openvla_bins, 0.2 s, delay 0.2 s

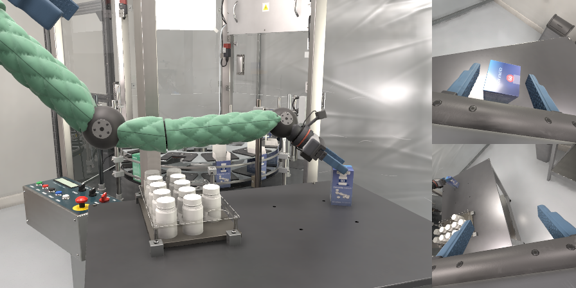R -162 -136 404, 71 59 38, 19 36 -91, 110. L 360 61 1150, 81 59 -4, -20 21 -96, 79. Camera 422, 0 -98 -22

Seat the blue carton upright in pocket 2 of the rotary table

128 128 128 128 128 128 255 128 128 128 128 128 128 117
